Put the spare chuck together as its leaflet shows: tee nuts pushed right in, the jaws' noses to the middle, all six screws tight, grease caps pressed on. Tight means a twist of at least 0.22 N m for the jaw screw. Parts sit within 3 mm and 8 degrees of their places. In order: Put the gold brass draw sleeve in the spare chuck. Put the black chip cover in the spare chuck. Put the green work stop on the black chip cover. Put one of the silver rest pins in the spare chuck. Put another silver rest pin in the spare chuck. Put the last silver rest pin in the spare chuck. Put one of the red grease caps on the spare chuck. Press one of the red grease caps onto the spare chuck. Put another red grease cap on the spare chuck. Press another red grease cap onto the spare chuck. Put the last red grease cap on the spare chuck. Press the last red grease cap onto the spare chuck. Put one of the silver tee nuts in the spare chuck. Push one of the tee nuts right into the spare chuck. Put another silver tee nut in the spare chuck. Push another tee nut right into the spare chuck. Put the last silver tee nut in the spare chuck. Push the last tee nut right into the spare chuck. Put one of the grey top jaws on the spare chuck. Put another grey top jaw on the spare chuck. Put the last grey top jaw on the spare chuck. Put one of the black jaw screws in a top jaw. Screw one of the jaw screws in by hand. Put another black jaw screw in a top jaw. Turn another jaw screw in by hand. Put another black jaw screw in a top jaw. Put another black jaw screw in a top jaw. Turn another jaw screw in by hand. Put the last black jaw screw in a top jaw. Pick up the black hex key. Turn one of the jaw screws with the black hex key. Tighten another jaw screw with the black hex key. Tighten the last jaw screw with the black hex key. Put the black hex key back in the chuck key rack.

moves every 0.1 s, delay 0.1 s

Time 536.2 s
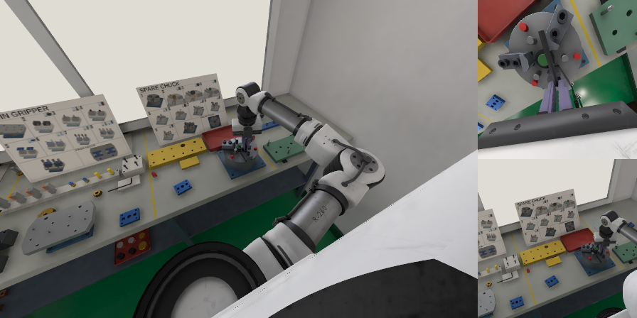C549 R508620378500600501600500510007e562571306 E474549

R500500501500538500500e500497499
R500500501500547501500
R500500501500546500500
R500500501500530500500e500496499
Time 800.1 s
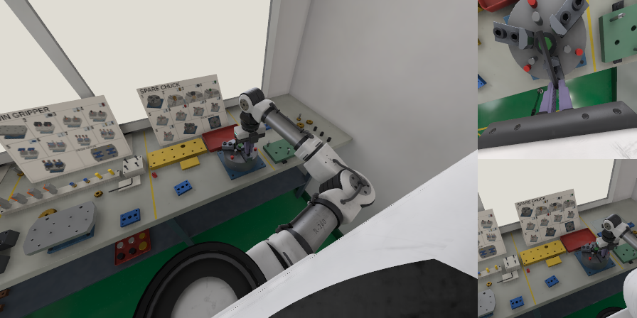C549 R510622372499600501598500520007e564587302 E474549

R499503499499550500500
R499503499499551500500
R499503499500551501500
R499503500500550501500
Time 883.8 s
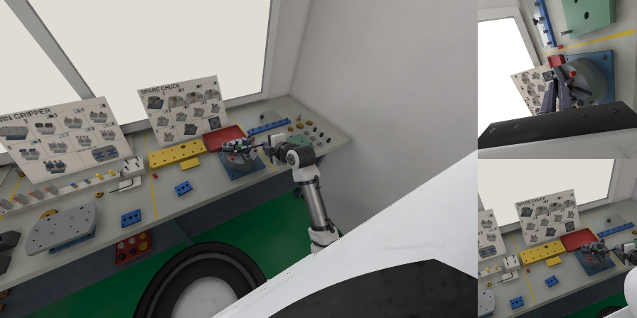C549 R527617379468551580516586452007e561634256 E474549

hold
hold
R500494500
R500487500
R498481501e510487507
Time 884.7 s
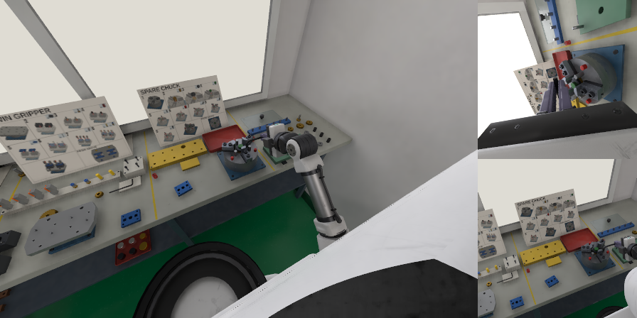C549 R523606381466553578527585454007e566625262 E474549

R479493505502489490500
R478494505502489489500
R477494505501489489500e507479518
R477494504501489489500
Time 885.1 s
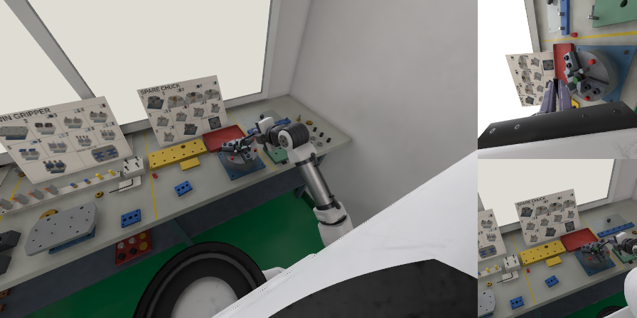C549 R514604383463557574545580460007e569618270 E474549

R477495504502489490500
R478497503502489490500
R479498503502489490500
R479498502502489490500
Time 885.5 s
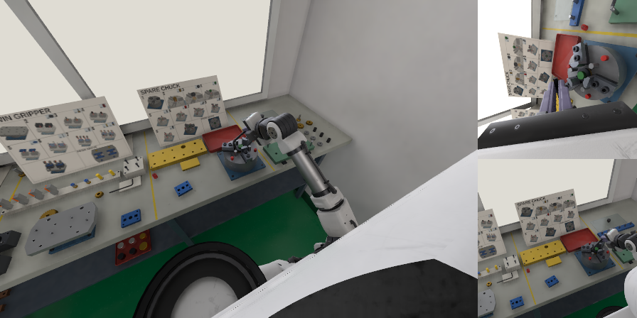C549 R505603384461561569562573471007e570612277 E474549

R479499502502489490500e501483516
R478499502502489489500
R478500502502488490500
R479501501502488490500
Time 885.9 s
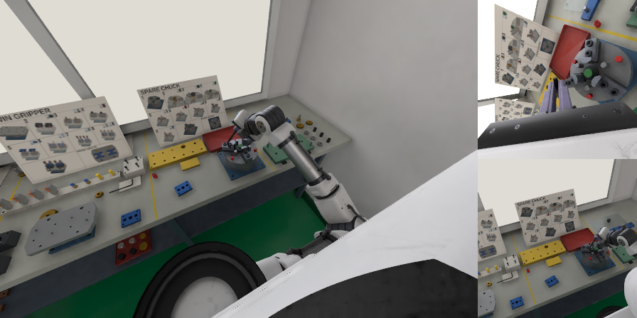C549 R496602385459565564576563484007e570605284 E474549

R480501500503489490500
R480502500503489490500
R480503500503488490500
R480504500503488491500e496487514
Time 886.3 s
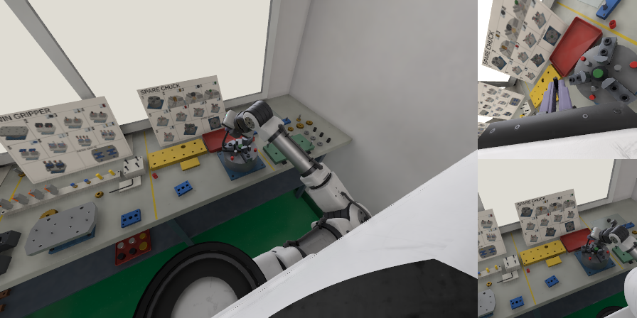C549 R487603386459569560586551501007e568600291 E474549

R480504499503489491500
R480505498503488490500
R481505498503488490500
R482506499503488491500
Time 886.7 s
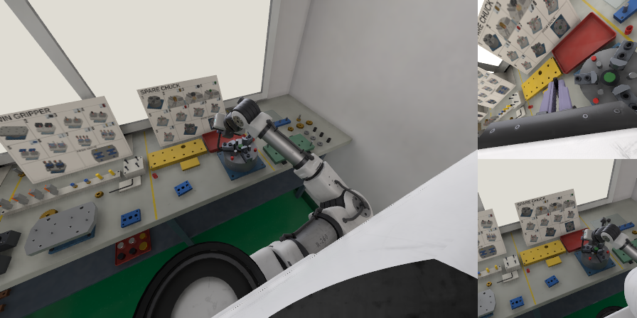C549 R479605385459572556591538518007e566596297 E474549

R482507499503488491500
R482507498503488491500
R483507498503489491500
R483508498503489491500e494489512
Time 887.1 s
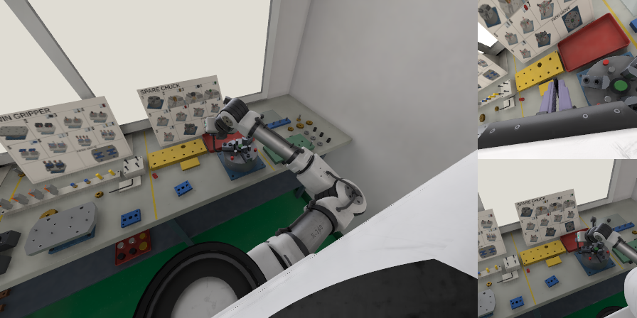C549 R471608384459575552590525535007e563593302 E474549

R483508498503489491500
R488506498503491493500
R492504499502494496500
hold
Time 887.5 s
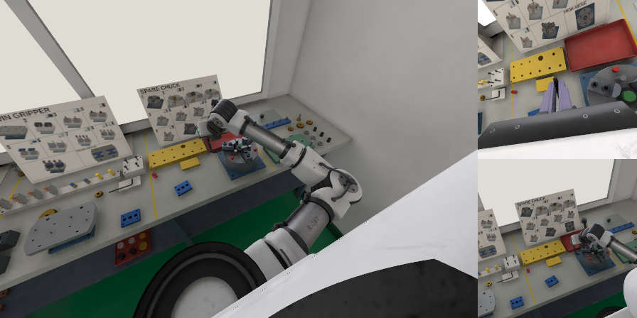C549 R465610384460577550587514547007e561589306 E474549

hold
hold
R497502499500498498500
R493504498501495496500
R488508497503491493500
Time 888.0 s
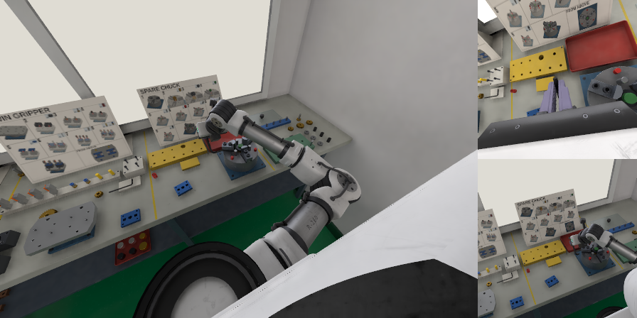C549 R464611384461578549586513549007e560589307 E474549

R485510496504488492500
R484512496504487491500
R484511496504488491500
R484511496504488491500e491491511
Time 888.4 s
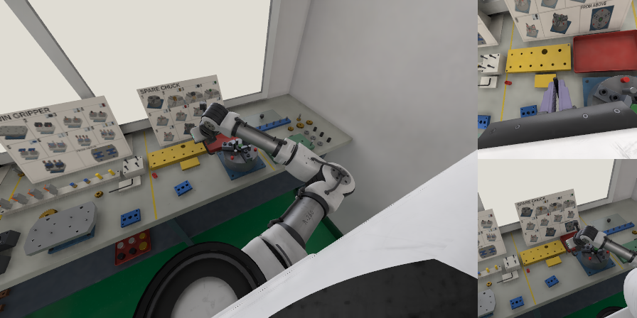C549 R457616382462580546576498565007e557587311 E474549

R484511496504487491500
R485512496503487491500
R485511495504487491500
R486511495504488491500
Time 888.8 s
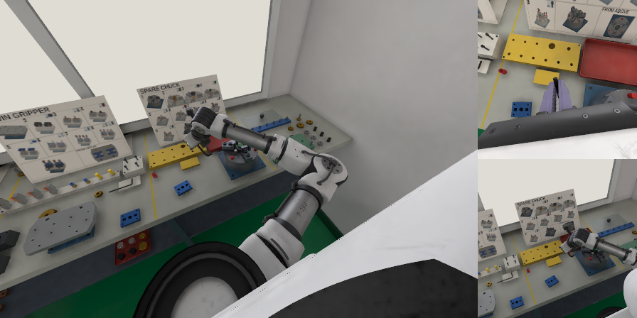C549 R451619380464582544563487576007e552584316 E474549

R486511496504488491500
R486512496504487491500
R486512496504487491500e489492510
R486512496504487492500
